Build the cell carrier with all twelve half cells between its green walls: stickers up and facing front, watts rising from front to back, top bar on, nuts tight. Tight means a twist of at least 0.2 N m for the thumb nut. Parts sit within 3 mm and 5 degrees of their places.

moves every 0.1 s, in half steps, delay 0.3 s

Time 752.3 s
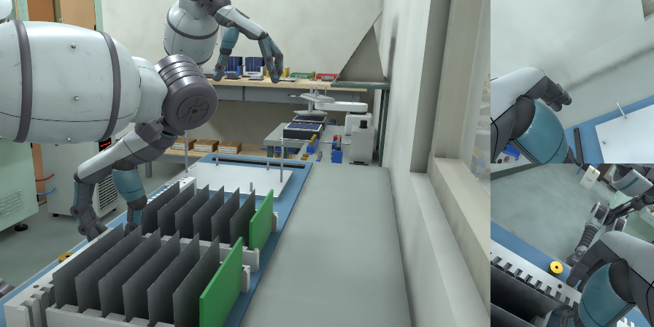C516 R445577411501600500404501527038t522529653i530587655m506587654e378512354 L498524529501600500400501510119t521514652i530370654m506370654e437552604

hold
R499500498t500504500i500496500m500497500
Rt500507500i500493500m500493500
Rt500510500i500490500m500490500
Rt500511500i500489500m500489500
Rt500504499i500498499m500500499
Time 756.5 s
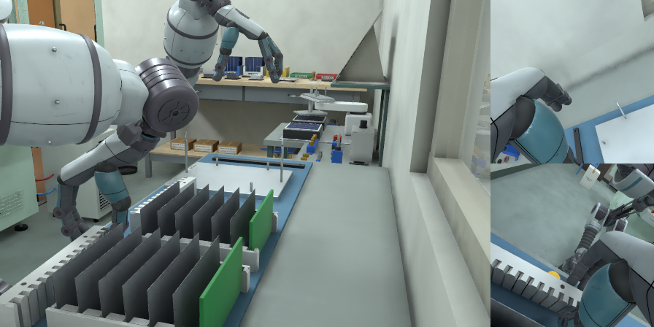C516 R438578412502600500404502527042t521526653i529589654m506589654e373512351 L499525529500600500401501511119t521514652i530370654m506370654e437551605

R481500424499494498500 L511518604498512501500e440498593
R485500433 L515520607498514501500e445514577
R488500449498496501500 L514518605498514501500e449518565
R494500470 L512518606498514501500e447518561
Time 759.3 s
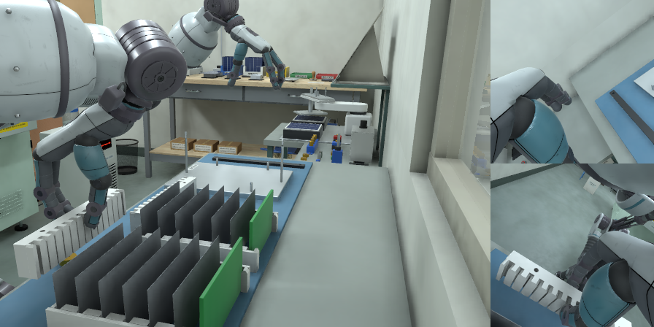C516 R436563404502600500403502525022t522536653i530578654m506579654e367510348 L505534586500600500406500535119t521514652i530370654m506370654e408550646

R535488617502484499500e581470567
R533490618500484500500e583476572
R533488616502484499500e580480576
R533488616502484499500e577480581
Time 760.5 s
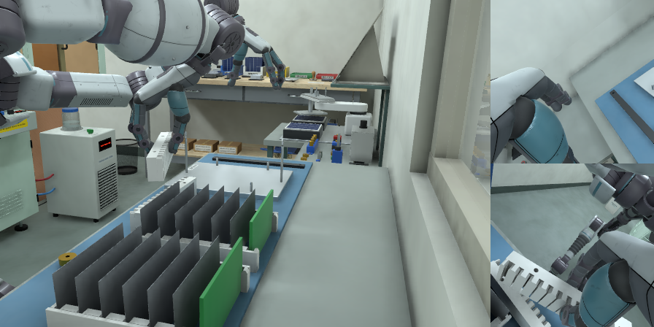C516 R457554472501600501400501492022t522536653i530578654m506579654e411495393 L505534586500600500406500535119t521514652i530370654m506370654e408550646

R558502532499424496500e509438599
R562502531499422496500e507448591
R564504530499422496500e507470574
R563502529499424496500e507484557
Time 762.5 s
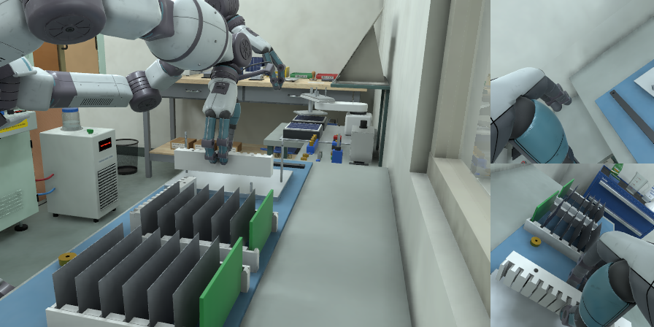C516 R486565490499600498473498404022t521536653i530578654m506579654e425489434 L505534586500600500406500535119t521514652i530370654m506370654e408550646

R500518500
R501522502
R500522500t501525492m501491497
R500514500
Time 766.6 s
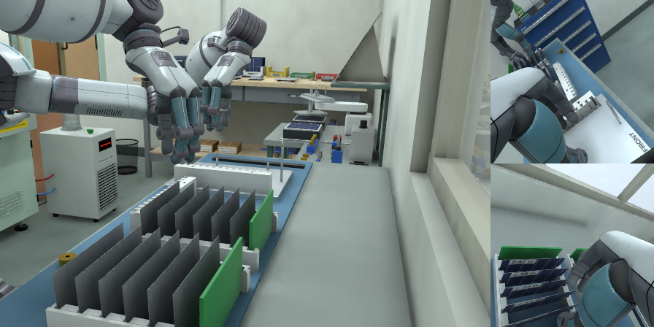C516 R468546432500600498555499417043t521526653i530589655m506590655e377484364 L482552521500600501539499592042t522474653i530412655m506412655e433556610

R466470387502454499500e399608436 L463528396498572501500e534424403
R468472391500456500500e400588453 L463528396500572500500e528424393
R470474396500458500500 L461528397500574500500e522424382
R476480419501466502500 L462526399500574500500e515420374
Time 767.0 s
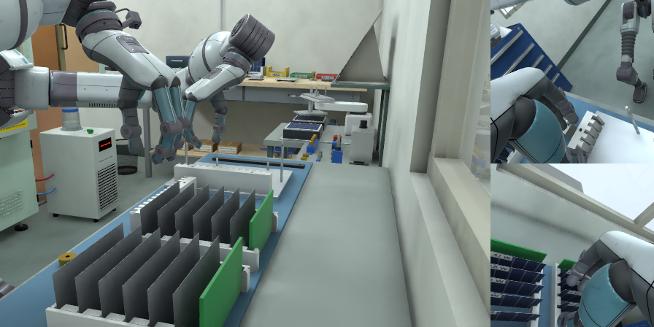C516 R460540407500600500581499442043t521526653i530589655m506590655e356507344 L473558498500600501583500557040t521473653i530413655m506413654e441543595

R482484443502476499500 L463526403500572500500e506420373
R490492472500486500500 L470526415500566500500e498426380
L476522432500558500500e491438401
L483520453499538498500e492462431
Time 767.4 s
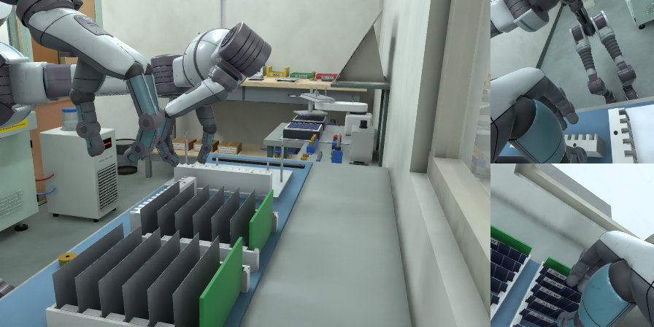C516 R455536389500600500594500465043t521526653i530589655m506590655e338520337 L467563480500600501599500515038t521472653i530413655m506413654e446528572

L489524470e497492461
R501500502 L497516486
L498506494
hold
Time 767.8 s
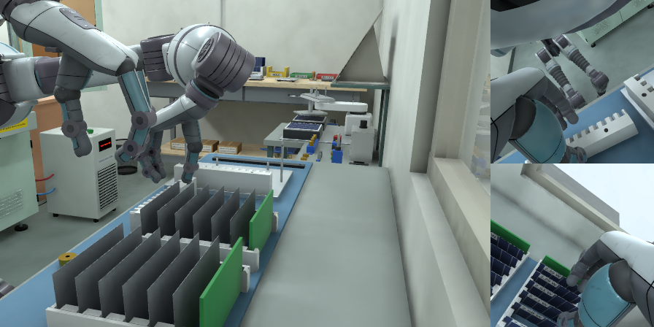C516 R453534383500600500596500473043t521526653i530589655m506590655e335522336 L460569463500600501595500469038t521472653i530413655m506413654e445516551

hold
L500500500
L498506501
L494518502
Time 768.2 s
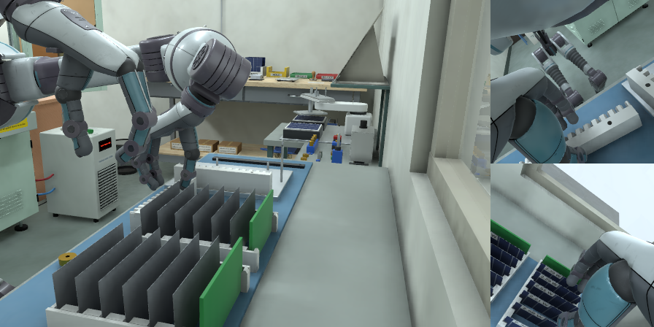C516 R453534384500600500596500473043t521526653i530589655m506590655e335522336 L460571461501600501595500468038t521472653i530413655m506413654e445516550

L492530503497500499500
L494538502
L498532501e502512506
L500516500
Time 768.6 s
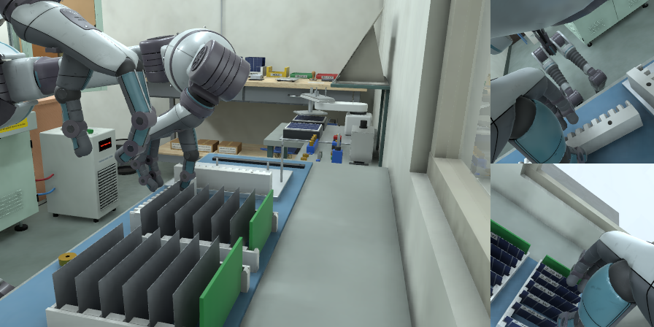C516 R453534383500600500596500473043t521526653i530589655m506590655e335522336 L459572461501600501595499468038t521472653i530413655m506413654e445517550

hold
hold
hold
Lt500498500i500503500m500501500
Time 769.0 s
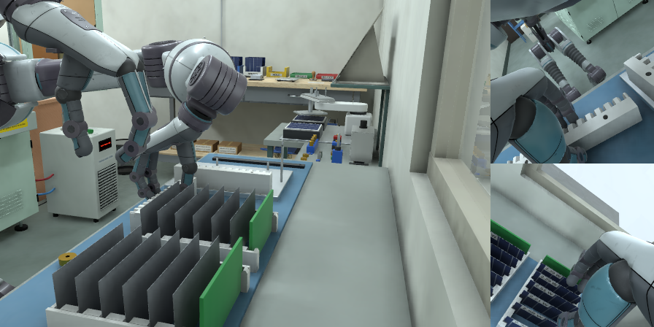C516 R453534384500600500596500473043t521526653i530589655m506590655e335522336 L459578461501600500595499468038t521472653i530413655m506413654e445520551

Lt500495500i500506500m500505500
Lt500492500i500509500m500508500
Lt500490500i500507500m500510500
L501500502t500501500i500507500m500505500
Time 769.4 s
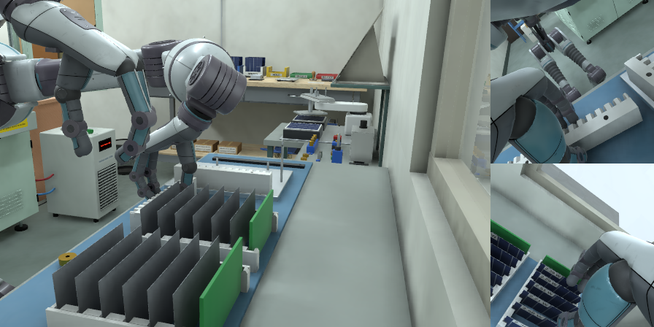C516 R453534384500600500596500473043t521526653i530589655m506590655e335522336 L459578461501600499595499468037t521471653i530414655m506413654e445520551

Lt500498499i500503499m500500499
L503500508t501488497i500508497m500503498
L505498515t502476493i500513495m500506497
L507498519t503470491i500518494m500509497
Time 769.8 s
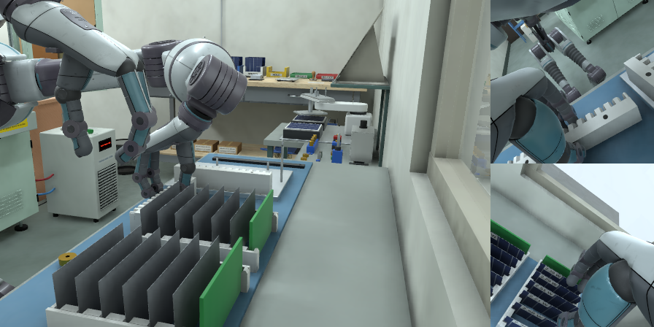C516 R453534384500600500596500473043t521526653i530589655m506590655e335522336 L459578461501600499595499468025t521467654i530422656m506421655e445520551

L507500519t503472491
hold
hold
L500500500
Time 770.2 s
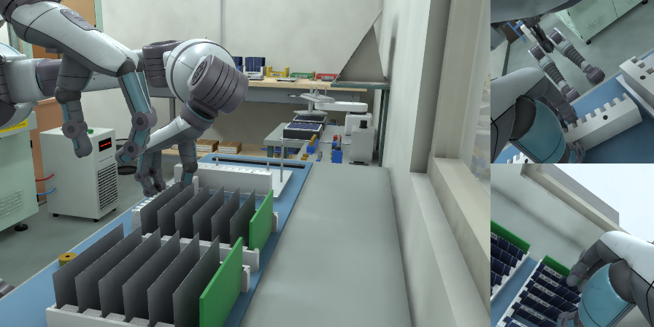C516 R453534383500600500596500473043t521526653i530589655m506590655e335522336 L460578464501600500595499469022t521465653i530423655m506422654e446520554

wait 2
Lt502486496i499509497m500504498
Lt501500500i500501500m500501500
Lt500501500i500499500m500499500
hold
Lt500500499i500499500m500499500
Li500499500m500499500
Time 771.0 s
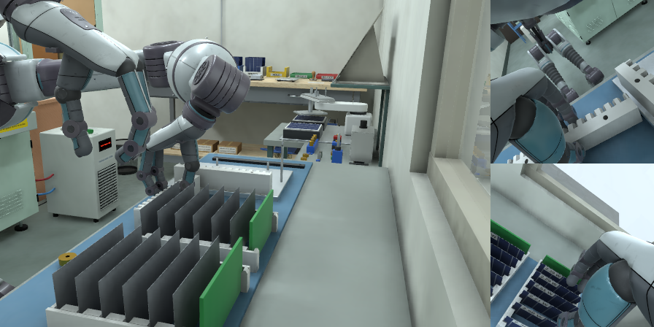C516 R453534384500600500596500473043t521526653i530589655m506590655e335522336 L460578465501600500595499468025t521467653i530422655m505421654e446520555

Lt500504500i500495500m500495500
Lt500507500i500490499m500493500
Lt500505500i500493499
Lt500501500i499497500
Lt500498500
hold
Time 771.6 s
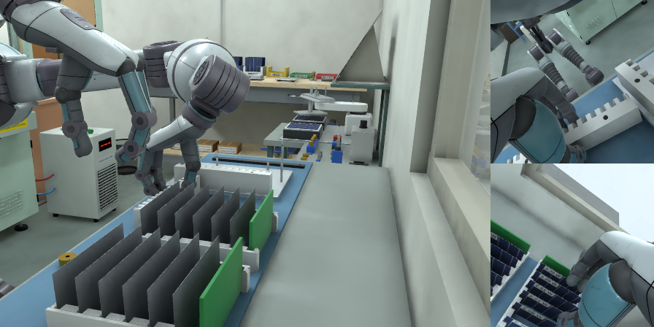C516 R453534384500600500596500473043t521526653i530589655m506590655e335522336 L460578465501600500595499468035t521471653i531416655m505416654e446520555

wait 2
L500488500t500502500i500498500m500498500
L500474500
L498458494e497474491
L495454487e495470485
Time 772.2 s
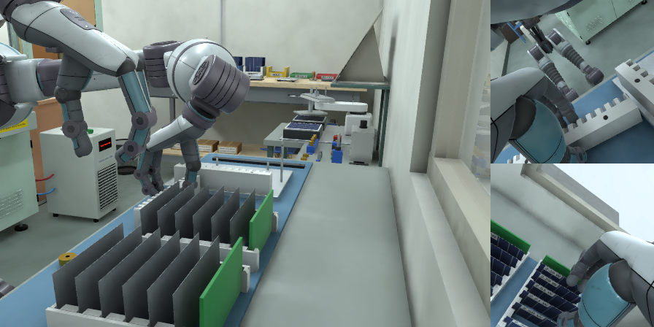C516 R453534384500600500596500473043t521526653i530589655m506590655e335522336 L460578465501600500595499468038t521471653i530413655m505413654e446520555

L495468485
L496492489
L498506494
hold
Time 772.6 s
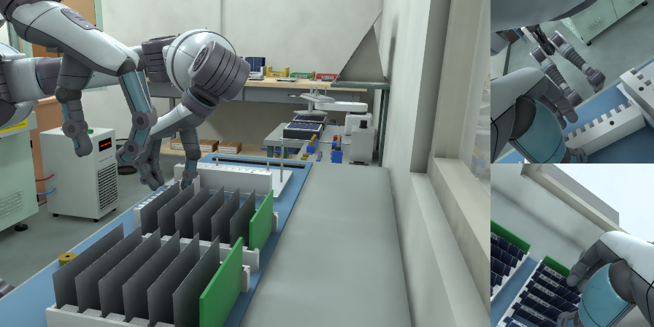C516 R453534384500600500596500473043t521526653i530589655m506590655e335522336 L460571464501600499595498468042t521473653i530411655m505411654e445516554

hold
hold
hold
L500516500502502499500
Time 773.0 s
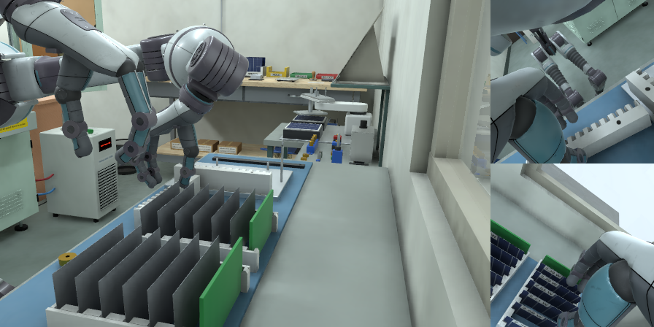C516 R453534383500600500596500473043t521526653i530589655m506590655e335522336 L459570463501600500595499468042t521473653i530411655m505411655e445516552

L501530502
L501540502
L503536501500502500500e501514504
L500524500
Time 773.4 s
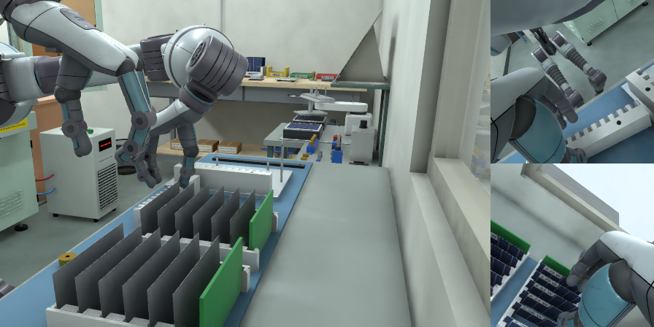C516 R453534384500600500596500473043t521526653i530589655m506590655e335522336 L459571463502600500595498468042t521473653i530411655m505411654e445516552

L500508500
hold
hold
hold
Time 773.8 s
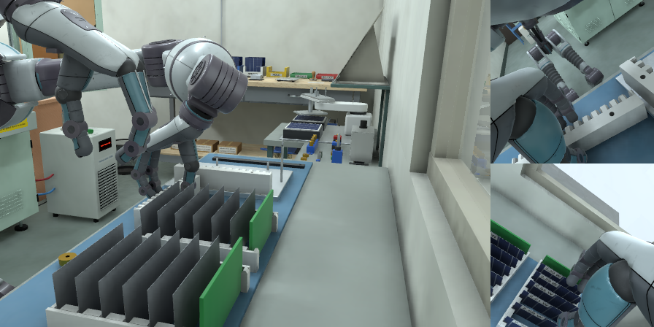C516 R453534384500600500596500473043t521526653i530589655m506590655e335522336 L459578463501600500594499467042t521473653i530411655m505411654e445520552

Lt500497500i500504500m500504500
Lt500493500i500508500m500507500
Lt500490500i500511500m500510500
Lt500489500i500511500m500510500
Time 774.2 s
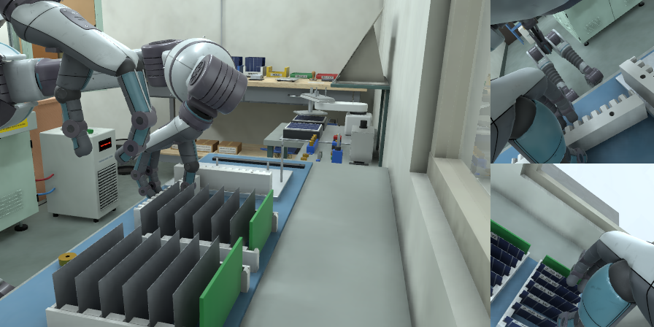C516 R453534384500600500596500473043t521526653i530589655m506590655e335522336 L459578463502600500594499467042t521473653i530411655m505411654e445520552

Lt500501501i500506500m500505500
Lt501497499i500504499m501501499
Lt502486496i500510496m501504497
Lt502475492i500515494m501507496
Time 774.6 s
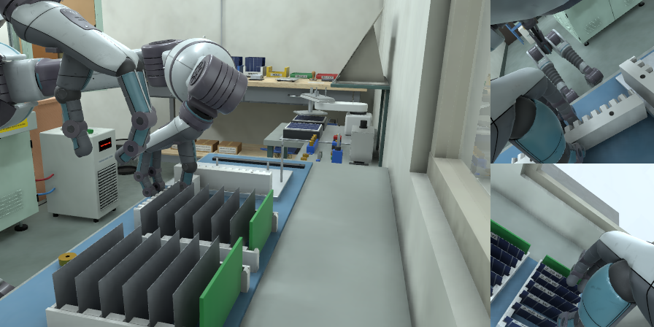C516 R453534384500600500596500473043t521526653i530589655m506590655e335522336 L459578463502600500594499467025t521466654i530421656m505421655e445520552

Lt503473492i500518494m500508497
Lt502474492m500509497
hold
L500500500
L500492500
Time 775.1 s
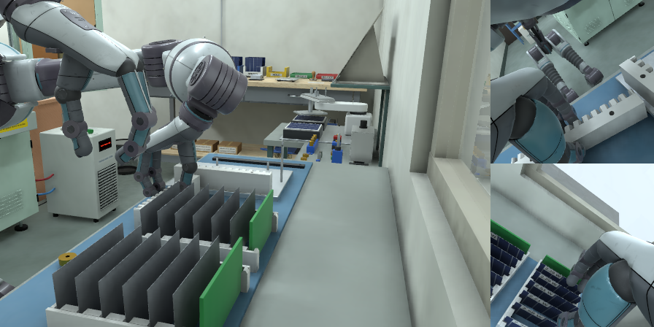C516 R453534383500600500596500473043t521526653i530589655m506590655e335522336 L459578463502600500594499467022t521465653i531423655m506422654e445520552

L500474500
L500448500
Re500498500 L500422500e493458498
L501406502e492450496
L503402509e489446500
L511414524500490500500e492460520
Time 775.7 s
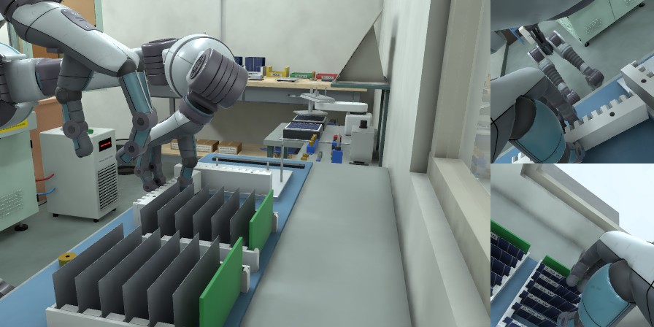C516 R453534383500600500596500473043t521526653i530589655m506590655e335522336 L460574463501600500594499467022t521465653i531423655m506422654e445518552

L524428543500472500500e493466547
L536444566498452501500e495474580
L543462586498438501500t504474492e492484609
L551472601498430501500e487488625
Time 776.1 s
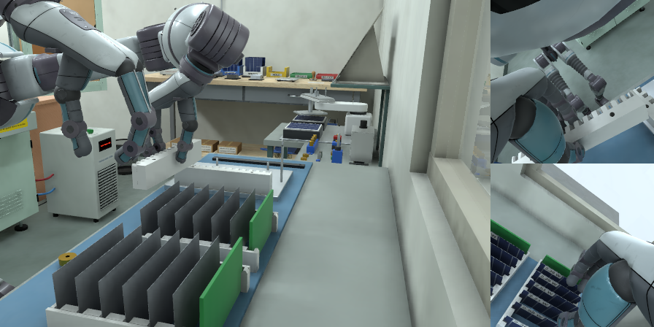C516 R453534383500600500596500473043t521526653i530589655m506590655e335522336 L460558464502600500594498467022t521465653i531423655m506422654e443509553

L554474604498428501500e482492627
L554474604498428501500e475492626
L553478602498428501500e471498621
L553476602499430498500e463494617
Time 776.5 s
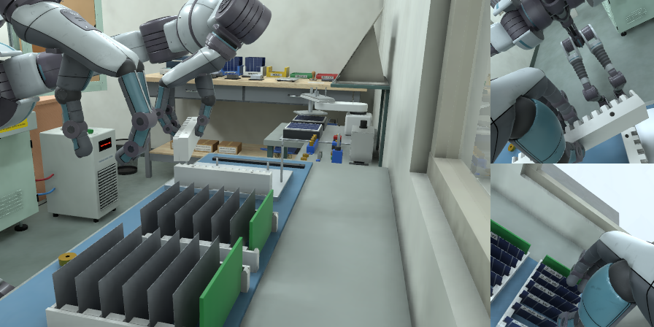C516 R453534384500600500596500473043t521526653i530589655m506590655e335522336 L469547480502600500600498507022t521465653i531423655m506422654e442505572

L552476605499430498500e457490613
L552478605497430499500e453492608
L553478602497428499500e449494603
L548486593497430499500e451500594
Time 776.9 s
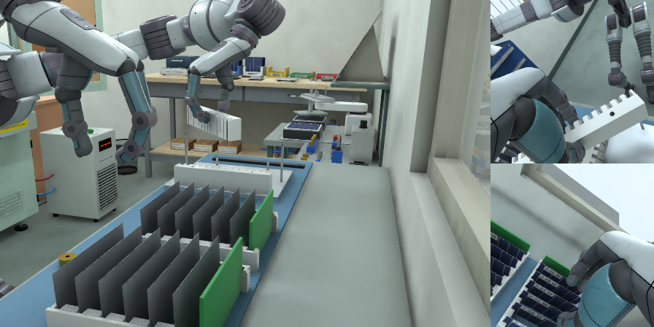C516 R453534383500600500596500473043t521526653i530589655m506590655e335522336 L478543498501600500587499549022t522465653i531423655m506422654e436503596

L541496579497434499500e451498583
L530518561499450498500e461506565
L522536543499474498500e480514539
L513558525e495524521
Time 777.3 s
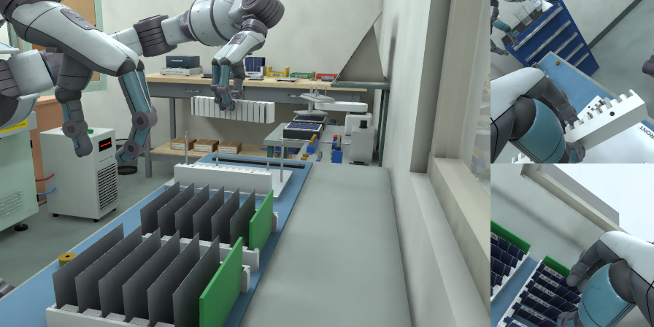C516 R453534384500600500596500473043t521526653i530589655m506590655e335522336 L490539521502600500548499588022t522465653i531423655m506422654e426502616

L506568511500500500500e502530512
L501564502e500526511
L500552500e502520506
L498534501
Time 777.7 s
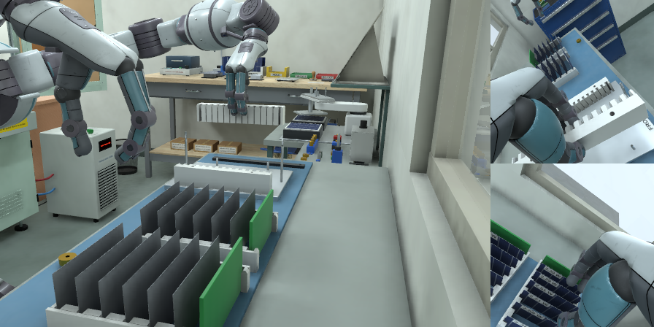C516 R453534384500600500596500473043t521526653i530589655m506590655e335522336 L495546531502600500527499596022t522465653i531423655m506422654e421505626

hold
L500502500
hold
hold
